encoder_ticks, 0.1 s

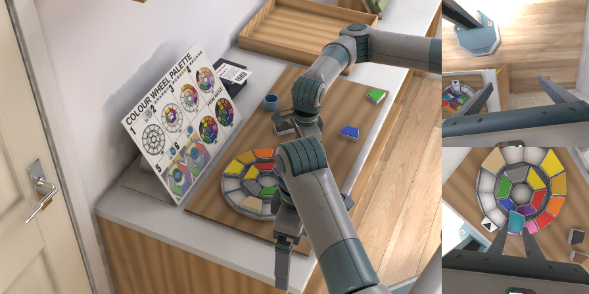R joints 74 24 -79 112 -102 100 51, 520 -55 79, 0 -1 -100, 57 -82 0, 41. L joints 117 78 -85 122 -68 113 -132, 404 447 333, 0 0 -100, 0 100 0, 128. Torso joints 658. Base. Camera 236 1160 1302, 29 -67 -68, -93 -38 -3
2895,2322,1149,3325,892,3183,2628,41,3382,2939,1077,3432,1277,3335,549,128,658,0,0,2048

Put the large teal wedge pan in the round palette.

2908,2216,1127,3277,888,3176,2504,31,3382,2939,1077,3432,1278,3335,550,128,659,0,0,2048
